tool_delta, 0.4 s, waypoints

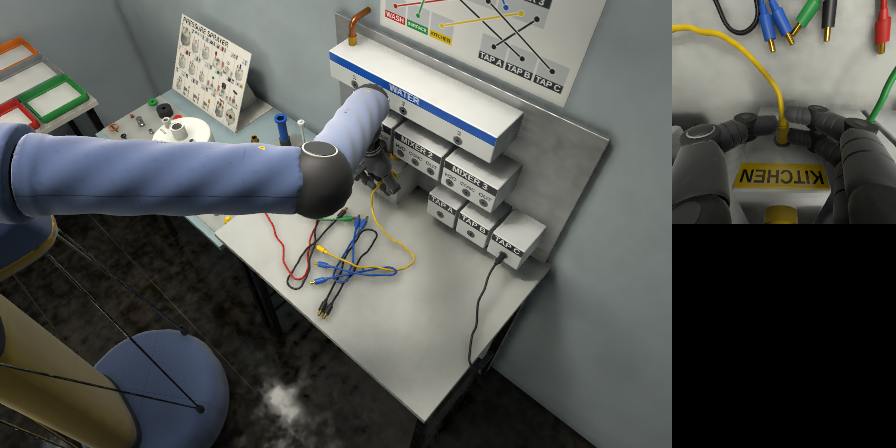R 62 1083 945, 14 98 13, -69 0 72, 7, tips 0 -18 158, 15 9 159, -15 15 160. Base. Camera 1961, -5 80 60, 100 6 0

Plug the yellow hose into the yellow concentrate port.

R494500501500500500493t500507497i500496498m500494498 B500500500
